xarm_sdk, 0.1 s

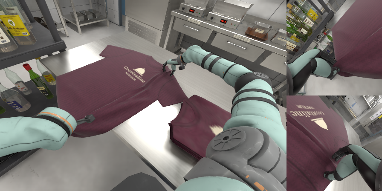R 543 -566 13, 1 0 -100, 99 16 0, 43, tips 13 13 104, 18 68 105, 4 69 105. L 446 37 40, 0 0 -100, -97 -23 0, 0, tips 14 -39 102, 18 -49 105, 5 -44 103. Base. Head -35 40. Camera 168 -50 473, 48 -44 -76, -56 -82 12
right.set_servo_cartesian([543.4, -566.4, 13.4, 179.7, 0.3, 99.2])
right.set_gripper_position(457)
right.move_thumb(12.9, 12.5, 104.4)
right.move_index(17.7, 68.0, 105.4)
right.move_middle(3.5, 68.9, 105.1)
left.set_servo_cartesian([446.1, 36.5, 40.2, 179.9, 0.2, -77.0])
left.set_gripper_position(0)
left.move_thumb(14.1, -38.6, 102.1)
left.move_index(18.4, -49.3, 105.1)
left.move_middle(4.7, -44.0, 103.5)
base.move(0.0, 0.0, 0.0)
head.move(-35.0, 40.1)

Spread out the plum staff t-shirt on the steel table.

right.set_servo_cartesian([543.1, -566.7, 10.5, 180.0, 0.2, 99.3])
right.set_gripper_position(48)
right.move_thumb(14.5, 38.0, 98.5)
right.move_index(17.7, 50.0, 102.4)
right.move_middle(3.5, 57.9, 103.1)
left.set_servo_cartesian([446.4, 36.1, 40.2, 179.9, 0.2, -77.0])
left.move_thumb(17.3, -65.1, 85.8)
left.move_index(15.9, -27.3, 94.4)
left.move_middle(4.5, -36.8, 99.9)
base.move(0.0, -0.1, 0.0)
head.move(-34.9, 40.1)
